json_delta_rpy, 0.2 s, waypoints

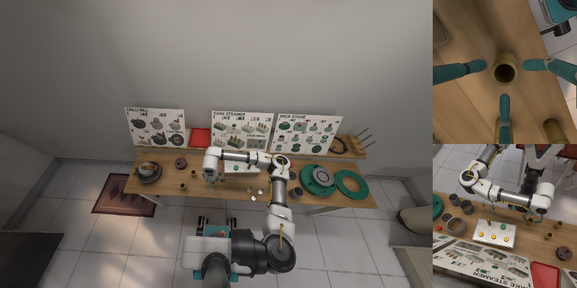R 380 47 94, 0 -1 -100, -55 84 -1, 54, tips 0 -34 199, 29 17 199, -29 17 199. Base. Camera 74 -1 1075, 54 3 -84, 5 -100 0

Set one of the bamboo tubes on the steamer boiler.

{"arm": {"position": {"x": 1.2, "y": 1.4, "z": -7.8}, "grip": 0.29, "thumb": {"thumb_x": 0.0, "thumb_y": 1.3, "thumb_z": 0.0}, "index": {"index_x": -1.2, "index_y": -1.1, "index_z": 0.0}, "middle": {"middle_x": 1.8, "middle_y": -0.9, "middle_z": -0.1}}, "base": {"forward": 0.2, "left": -0.7, "turn_left": 0.0}}
